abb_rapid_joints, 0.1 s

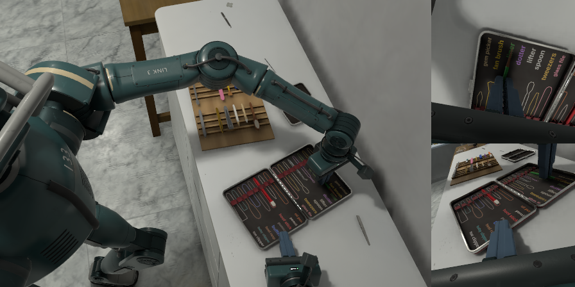R joints 63 8 -71 47 -52 64 -88, 536 100 818, -19 90 -39, 98 21 1, 0. L joints 93 27 -113 48 107 -74 -31, 623 275 813, 3 -3 -100, -76 -65 0, 4. Torso joints 310. Base. Camera 422 -244 1747, -8 52 -85, 99 16 1
T_ROB_R: MoveAbsJ [62.8,7.5,-70.7,47.0,-51.8,64.0,-88.0], vmax, fine, tool0;
T_ROB_R: g_MoveTo 0.0;
T_ROB_L: MoveAbsJ [92.5,27.2,-112.8,48.1,107.5,-73.7,-31.0], vmax, fine, tool0;
T_ROB_L: g_MoveTo 3.8;
Set_torso [309.9];
Set_base [0.0,0.0,0.0];

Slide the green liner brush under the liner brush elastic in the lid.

T_ROB_R: MoveAbsJ [62.8,7.4,-71.1,46.6,-52.2,64.0,-88.0], vmax, fine, tool0;
T_ROB_R: g_MoveTo 0.2;
T_ROB_L: MoveAbsJ [92.3,28.6,-112.9,49.8,106.9,-72.9,-31.2], vmax, fine, tool0;
T_ROB_L: g_MoveTo 0.0;
Set_base [-0.1,0.0,0.0];
